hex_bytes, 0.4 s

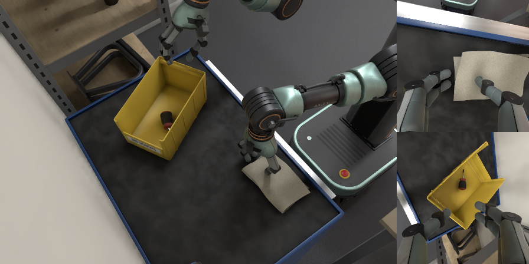R -104 686 608, -35 89 -29, -83 -44 -34, 43, tips 0 -31 145, 12 30 147, -12 30 147. L 90 854 380, 3 100 -7, 63 -7 -77, 44, tips 0 31 146, 12 -30 147, -12 -30 147. Camera 878, -7 87 49, 100 8 0

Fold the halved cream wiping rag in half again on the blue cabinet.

800800800800800800A898008008008008008008008008007FB7F6863800800800A61800800800800800800800800800
